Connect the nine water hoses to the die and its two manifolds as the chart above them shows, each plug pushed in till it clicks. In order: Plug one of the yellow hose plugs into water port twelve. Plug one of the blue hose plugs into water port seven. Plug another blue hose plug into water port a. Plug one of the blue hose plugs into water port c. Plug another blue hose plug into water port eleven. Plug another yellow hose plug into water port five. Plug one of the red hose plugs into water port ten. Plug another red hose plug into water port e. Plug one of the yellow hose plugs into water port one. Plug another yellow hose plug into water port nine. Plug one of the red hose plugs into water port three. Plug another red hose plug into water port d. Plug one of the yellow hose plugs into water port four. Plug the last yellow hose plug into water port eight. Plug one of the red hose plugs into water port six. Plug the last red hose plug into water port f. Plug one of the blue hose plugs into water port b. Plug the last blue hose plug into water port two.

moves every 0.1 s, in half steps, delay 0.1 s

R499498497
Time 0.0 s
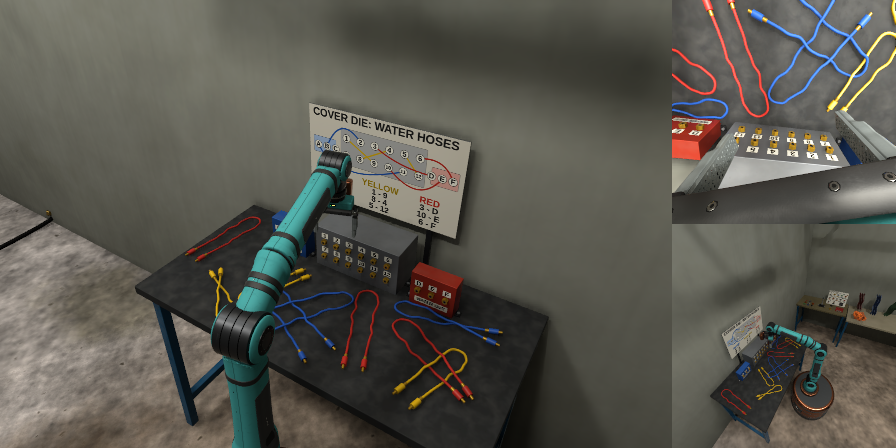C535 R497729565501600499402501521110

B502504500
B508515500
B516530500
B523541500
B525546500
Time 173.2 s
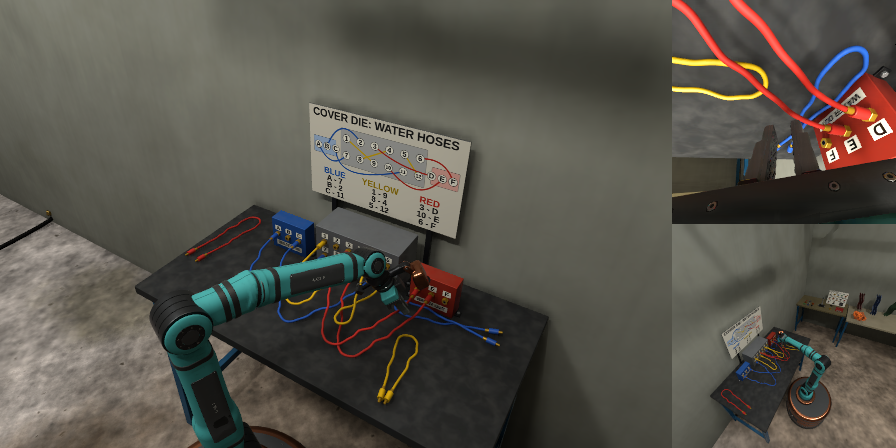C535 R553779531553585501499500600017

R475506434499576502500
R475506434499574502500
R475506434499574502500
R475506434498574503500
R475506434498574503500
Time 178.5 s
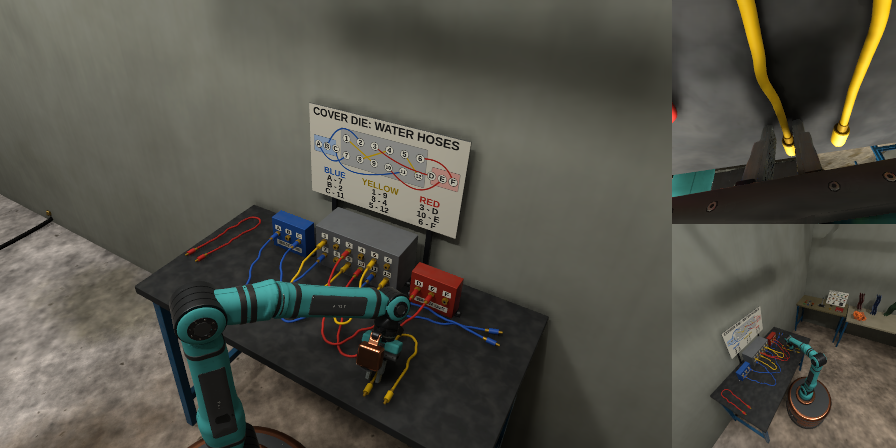C535 R524803484477587456589501455020

R494446491494498501500
R492438483491496503500
R489444478488494506500
R490456479488496506500
R493474485492496504500
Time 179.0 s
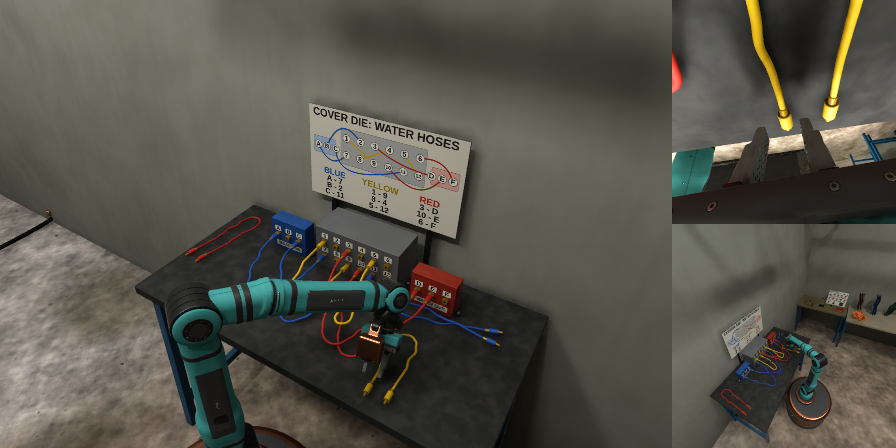C535 R523793482476585452590501457036

hold
R496494495
hold
hold
hold
R494512491500504500500
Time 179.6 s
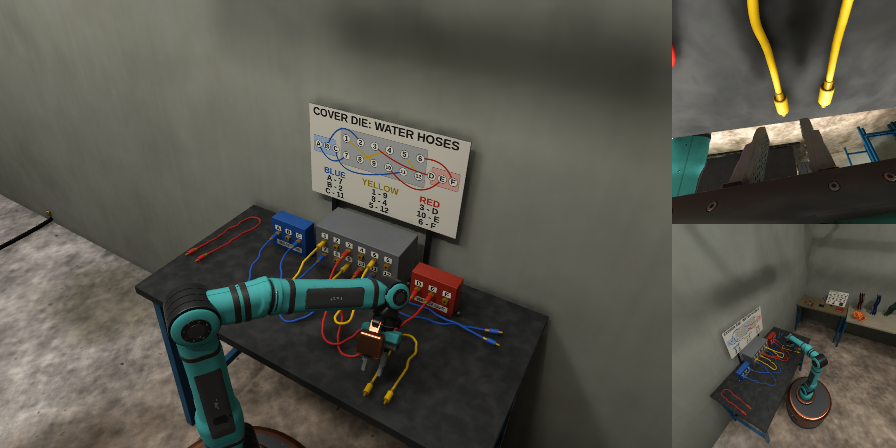C535 R522790480476582449591501458036

R491526482500508500500
R488538475500510500500
R488542475500510500500
R491540482500508500500
R494536488
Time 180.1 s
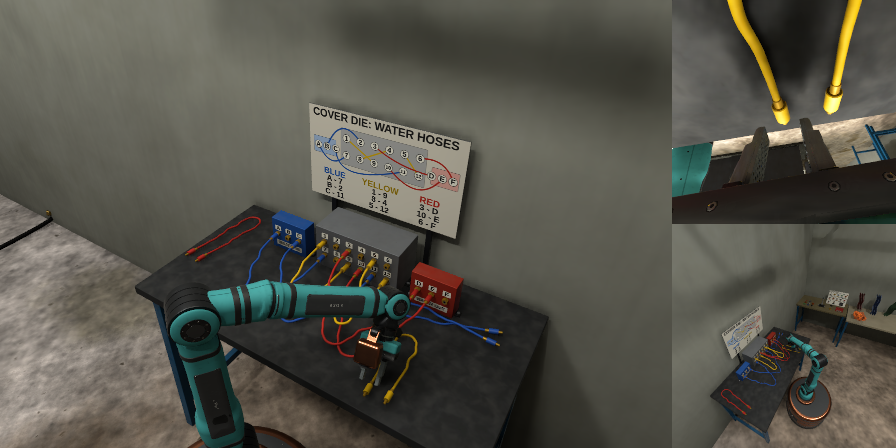C535 R521796476473582450588501453036

R495530494
R495526497
hold
R498506499
hold
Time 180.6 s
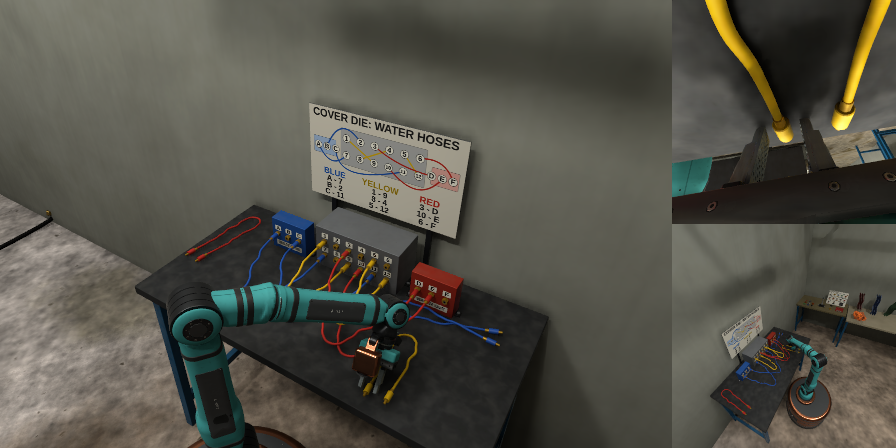C535 R520802475472582450588501452036

R498498499500500500464
hold
hold
hold
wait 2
R498476499
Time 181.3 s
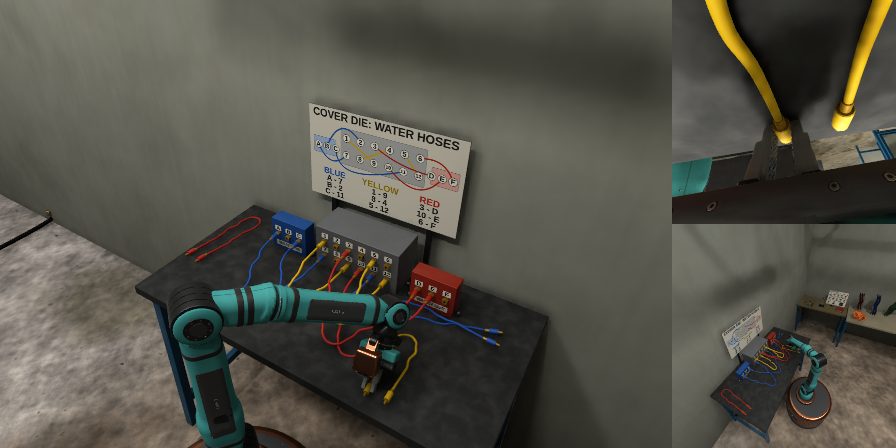C535 R520803475472582450588501452016

R497452501498496499500
R493418507496482499500
R490394515492464502500
R484384523488448504500
R482382529485438504500
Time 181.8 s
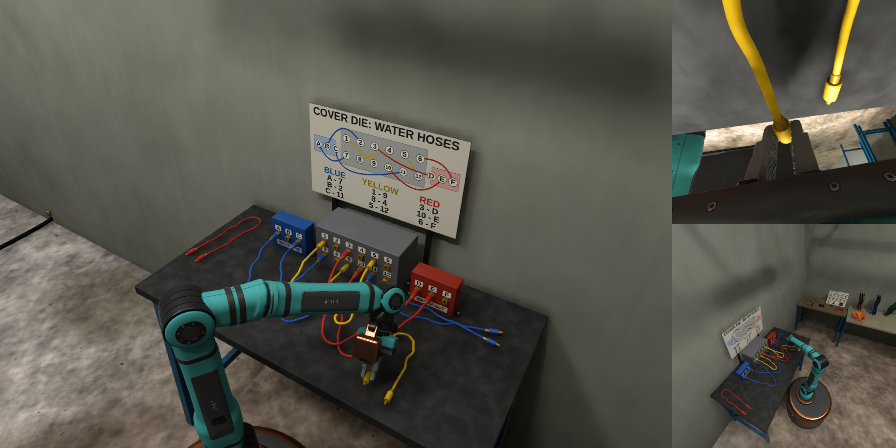C535 R520789477478580445593500464016

R480386532483434503500
R481386535482432502500
R479386537483430500500
R479384537482430498500
R479384537483430496500
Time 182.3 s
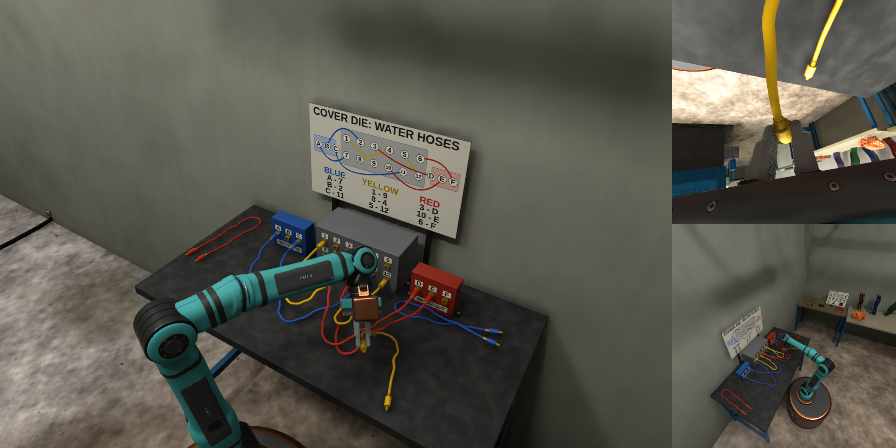C535 R516764484508572431599501512016

R478382539485430494500
R479380541484430491500
R478380543485430490500
R481380542486430488500
R481380542489430488500
